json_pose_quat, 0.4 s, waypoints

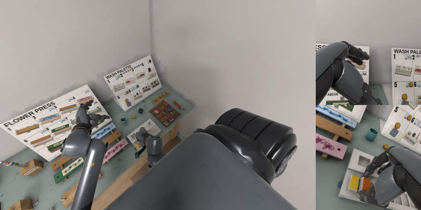R 361 -110 837, 6 14 -99, 99 -15 4, 13, tips 17 27 124, 25 67 125, 6 45 63, -14 42 56. L 548 -7 1073, 42 -64 -65, -91 -29 -30, 96, tips 17 13 122, 29 -106 123, 6 -107 125, -18 -107 121. Base. Camera 108 -47 1535, 48 -38 -79, -62 -78 0
{"right": {"position": [0.361, -0.110, 0.837], "rotation": [0.035, -0.757, -0.649, -0.069], "gripper": 0.013, "thumb": [0.017, 0.027, 0.124], "index": [0.025, 0.067, 0.125], "middle": [0.006, 0.045, 0.063], "ring": [-0.014, 0.042, 0.056]}, "left": {"position": [0.548, -0.007, 1.073], "rotation": [0.121, 0.694, -0.584, 0.403], "gripper": 0.096, "thumb": [0.017, 0.013, 0.122], "index": [0.029, -0.106, 0.123], "middle": [0.006, -0.107, 0.125], "ring": [-0.018, -0.107, 0.121]}, "base": [0.000, 0.000, 0.000]}

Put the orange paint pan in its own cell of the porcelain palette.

{"right": {"position": [0.360, -0.112, 0.836], "rotation": [0.029, -0.757, -0.650, -0.061], "gripper": 0.000, "thumb": [0.019, 0.037, 0.121], "index": [0.025, 0.058, 0.122], "ring": [-0.013, 0.041, 0.057]}, "left": {"position": [0.548, -0.008, 1.073]}, "base": [0.000, 0.000, 0.001]}
